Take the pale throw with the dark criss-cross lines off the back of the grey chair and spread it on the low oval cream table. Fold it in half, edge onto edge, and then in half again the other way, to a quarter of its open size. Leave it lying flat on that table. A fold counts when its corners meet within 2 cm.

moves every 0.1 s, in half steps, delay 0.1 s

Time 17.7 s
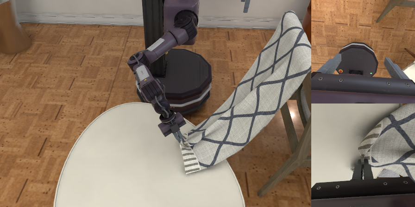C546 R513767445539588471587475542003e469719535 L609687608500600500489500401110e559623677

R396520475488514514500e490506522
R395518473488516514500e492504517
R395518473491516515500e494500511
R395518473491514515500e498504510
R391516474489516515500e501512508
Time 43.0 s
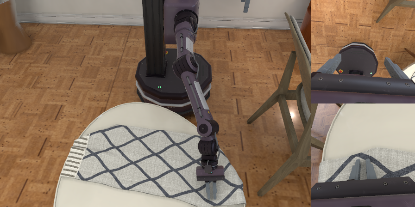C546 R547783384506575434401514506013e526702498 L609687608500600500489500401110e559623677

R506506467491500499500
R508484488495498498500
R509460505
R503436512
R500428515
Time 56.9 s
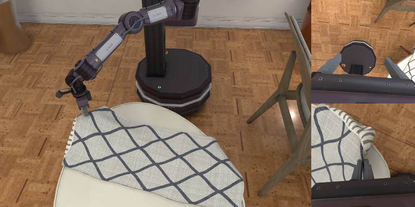C546 R406755482504600494463507593005e465662533 L609657608500600500489500401110e559593677

hold
hold
hold
hold
hold
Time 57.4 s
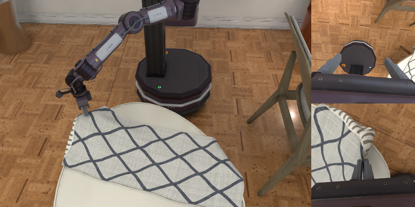C546 R406754482504600494463507593005e465662533 L609657608500600500489500401110e559593677

hold
hold
hold
hold
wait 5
R513494501501496502500
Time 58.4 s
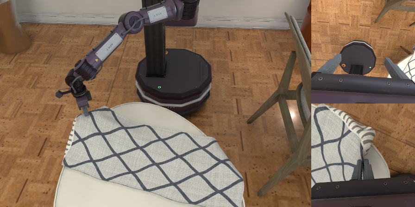C546 R406754482504600494463507593005e465662533 L609657608500600500489500401110e559593677

R529490501502492504500e493476514
R532484497502488506500e498468512
R530484494502486506500e508440503
R533488501503488503500e518426497
R544486507503488503500e519432498
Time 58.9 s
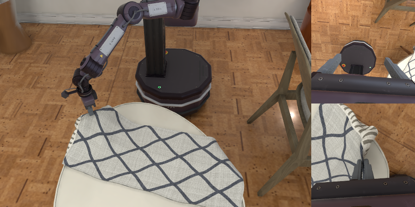C546 R414752482500600497454503589005e466649535 L609657608500600500489500401110e559593677

R566478502505478507500e526430500
R584470499507470510500e538424493
R594470495509468511500e545430488
R594474491509468511500
R592480487509468511500
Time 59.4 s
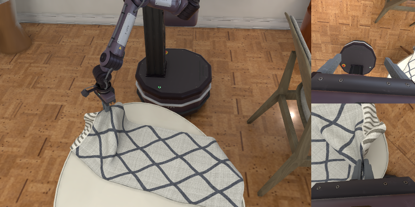C546 R437745480490600502433492574005e476629534 L609657608500600500489500401110e559593677

R590482486509468511500
R589482484507466512500
R592482481507466512500
R592482481510468513500
R589484480510468513500
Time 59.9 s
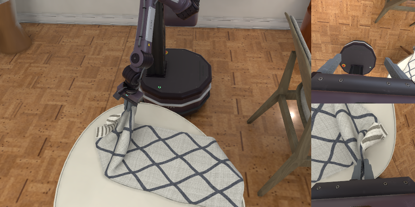C546 R462740475477597505415477548005e492619527 L609657608500600500489500401110e559593677

R587486480507468512500
R586488479507468512500
R586496477509468511500e548506469
R583508476509468511500
R580520475507470512500 L498498501
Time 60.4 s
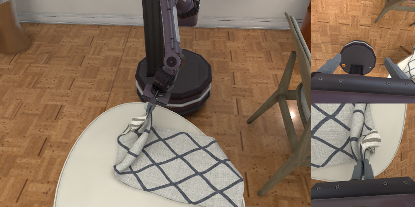C546 R487739469464593503408464518005e506618519 L609657608500600500489500401110e559593677

R578530474507472510500
R575540472507472510500
R574548471507470510500
R574554469505472511500
R573558467505472511500
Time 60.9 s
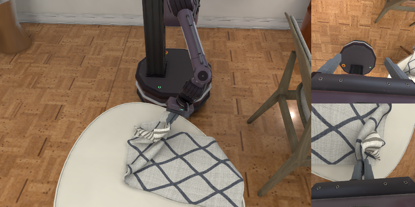C546 R508751460454589498412454490005e520632506 L609657608500600500489500401110e559593677

R571560468507472510500
R572558470507472510500
R570554470505472511500
R564550471504474509500
R544536481503482507500
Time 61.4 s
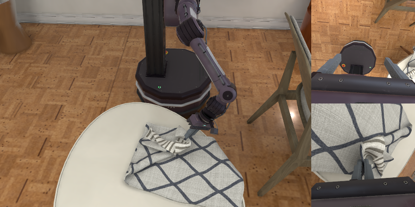C546 R528768451447584490422447466005e526661498 L609657608500600500489500401110e559593677

R522522491502490506500
R517516495501492502500e505556502
R520516496501492502500e520534502
R525516492501490502500e529528503
R523518492501490502500e529530503
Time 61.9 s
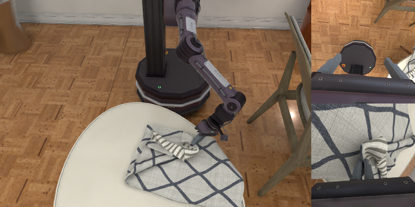C546 R534774449444582488428445458005e528676498 L609657608500600500489500401110e559593677

R523528497
R520536502500498500500
R512524503
hold
R498498501
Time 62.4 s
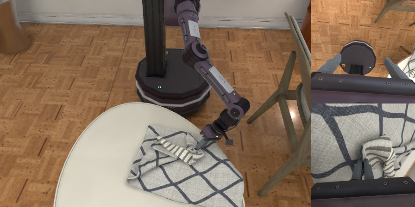C546 R538780448444582487429445456005e533683500 L609657608500600500489500401110e559593677

hold
hold
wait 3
R501494502500500500510
R500492500500500500518
R500490500
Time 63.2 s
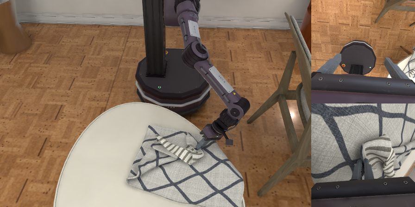C546 R538780448444582487429445456005e533683500 L609657608500600500489500401110e559593677

R499490503500500500530
R499490503
R501486502
R508466503499504494500
R513446505499508487500e483442490
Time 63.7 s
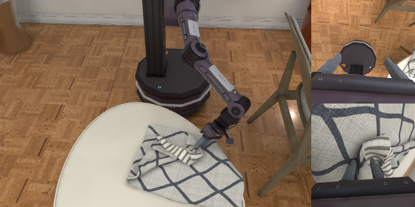C546 R539776448446583488427446457035e531680499 L609657608500600500489500401110e559593677

R501440508499514483500
R486444508500518478500
R467450505501520476500
R455456506500522474500e435426510
R445464508500522474500
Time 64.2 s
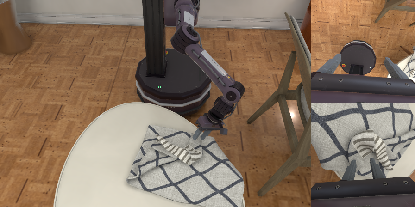C546 R534761450462592494412462471035e517658499 L609657608500600500489500401110e559593677

R438470513500520474500
R427478518501518476500
R419488524500516480500
R413496526499514483500
R409500526499514483500e437474540
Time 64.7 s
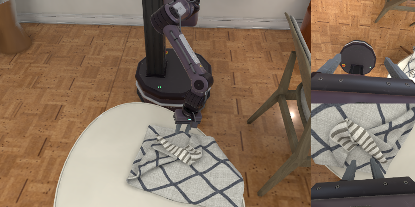C546 R513757455481598499403481487035e499642508 L609657608500600500489500401110e559593677

R407500526501514482500e437484542
R408500528501514482500e442488542
R408500528499514483500e444492543
R410500527499514483500e452498540
R437500520499508487500e467502529
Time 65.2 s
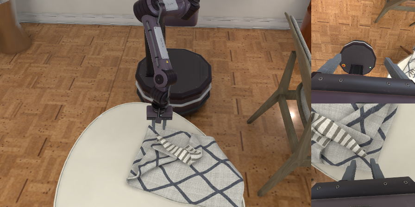C546 R488758462498600501400498501035e482639520 L609657608500600500489500401110e559593677

R475498508
hold
hold
hold
hold
R493540499500512500487
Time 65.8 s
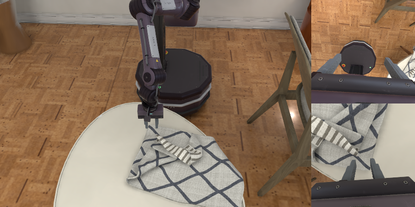C546 R485758463500600500400500502035e481639522 L609657608500600500489500401110e559593677

R488582497500524500478
R490592496500524500500
R490580496500518500500
R493566499498510501500
R493550503
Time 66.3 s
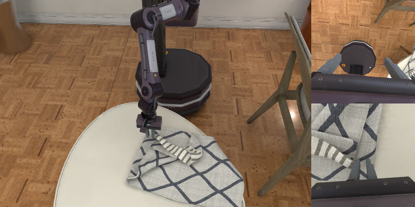C546 R482779462501600501402500519013e482655515 L609657608500600500489500401110e559593677

R475528517498502501500
R454508530500504500500e477506518
R440500538e472500525
R440502538500504500500
R440500538
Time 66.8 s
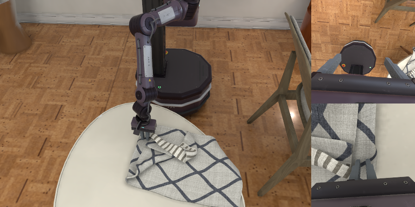C546 R472784468501600500402501522013e477656520 L609657608500600500489500401110e559593677

R438500539501504502500
R438500539501504502500
R440500538500504500500
R440500538502504499500
R440500538501504502500
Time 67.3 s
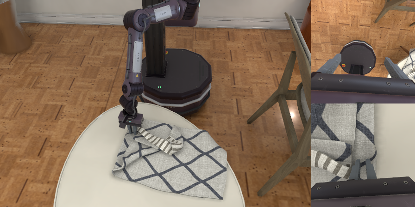C546 R457784478501600500403501525013e471655526 L609657608500600500489500401110e559593677

R438500539501504502500e477510527
R444500537500504500500e473516533
R464502524e483510522
R487500510e495508504
hold
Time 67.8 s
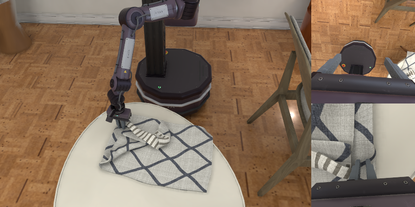C546 R445784485501600499404501528013e467657532 L609657608500600500489500401110e559593677

hold
hold
hold
R477500518506496498500e491518510
R458500533510492493500e484530520
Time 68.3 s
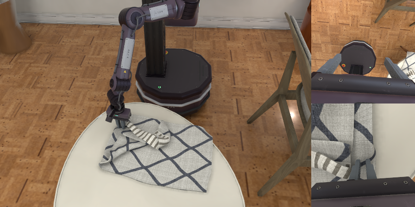C546 R444784485501600500404501527013e466658533 L609657608500600500489500401110e559593677

R449500539511490491500e488534514
R449500539511488491500e492538508
R449500539511488491500e496548506
R453500537509490492500e498550501
R463500531508492494500e506548498
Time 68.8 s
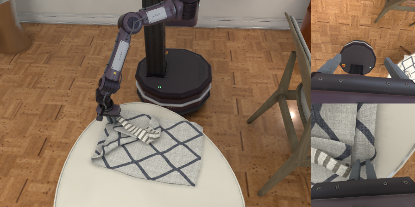C546 R431784495509599510402507517013e464669536 L609657608500600500489500401110e559593677

R473500524507494495500e508544492
R479500518505494496500e512546488
R475500517506494498500e527564476
R485492515506496498500e531562471
R499468509504500498500e509516492
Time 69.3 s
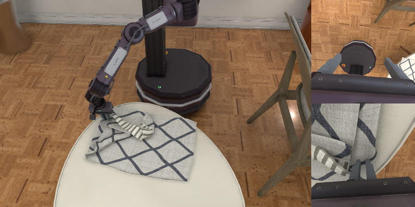C546 R423783500512598516401510512013e468682532 L609657608500600500489500401110e559593677

R507450501
R506448498
R504456490498500501500e484456513
R504458490e487424510
R507450497e493404505
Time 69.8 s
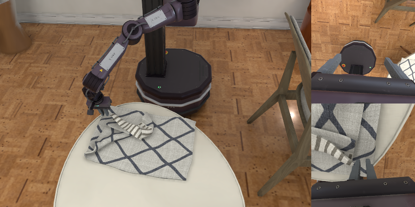C546 R424772498511598516401510512013e464669536 L609657608500600500489500401110e559593677

R510448502501500497500e504418498 Le499500498
R505468502
hold
hold
hold
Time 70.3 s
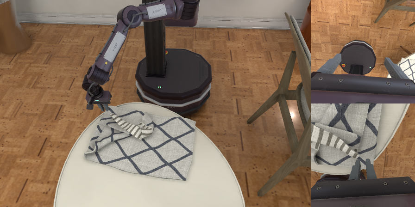C546 R425764498512598517401510512013e464658536 L609657608500600500489500401110e559593677

hold
R501498502500502500503
R503498501503516503500e502498495
R506498499504530505504
R506500499504534505500e503492497
R504500500504536505500
